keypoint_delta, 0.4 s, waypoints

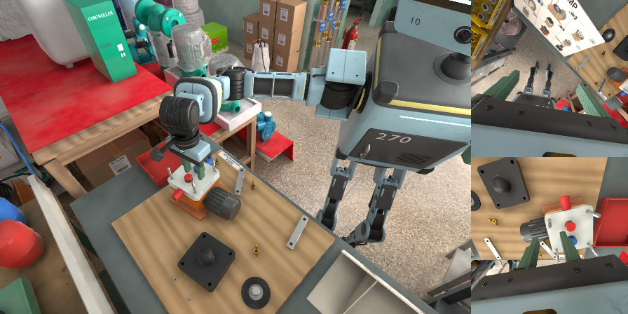R -137 546 444, 0 100 -1, -83 0 56, 40. L 414 293 242, 0 100 0, -96 0 28, 110. Base. Camera 772, -3 74 67, 100 3 0

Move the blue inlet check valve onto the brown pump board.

R488539573502500501502500501 L500500500 B500500500
